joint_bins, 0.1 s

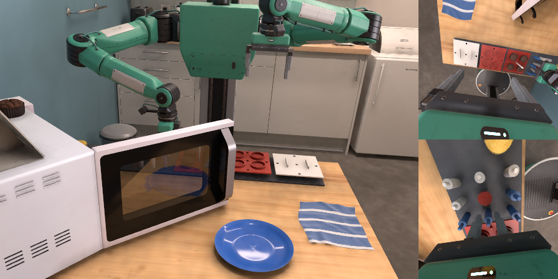R joints 82 37 -105 108 -103 73 -16, 517 -140 49, 0 0 -100, -100 -1 0, 29. L joints 103 42 -84 105 -77 101 -115, 548 183 359, 0 0 -100, 0 -100 0, 110. Torso joints 603. Base. Camera 1708 94 634, -91 -7 -41, -9 100 4

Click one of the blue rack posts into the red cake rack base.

128 128 128 128 128 128 128 68 128 128 128 128 128 128 128 255 128 128 128 128
